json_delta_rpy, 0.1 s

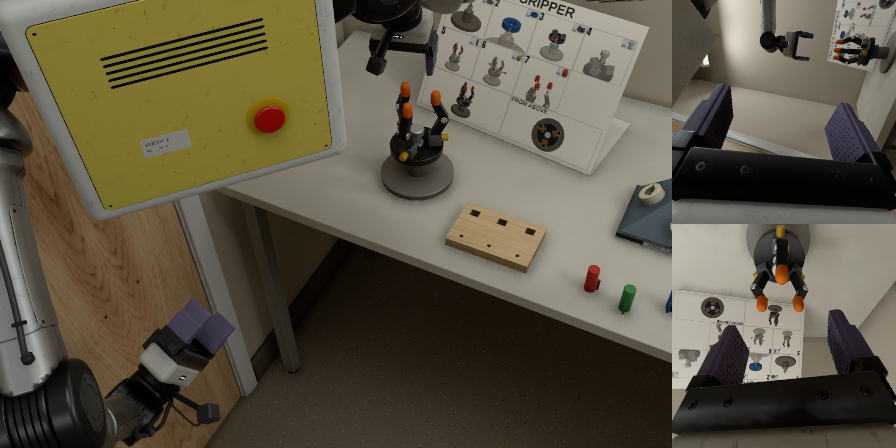R 303 -368 317, 18 -12 -98, 57 82 0, 80. L -28 69 208, 38 -84 37, 37 -23 -90, 94. Base. Camera -722 17 1100, 66 -15 -73, -31 -95 -9

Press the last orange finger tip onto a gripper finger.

{}
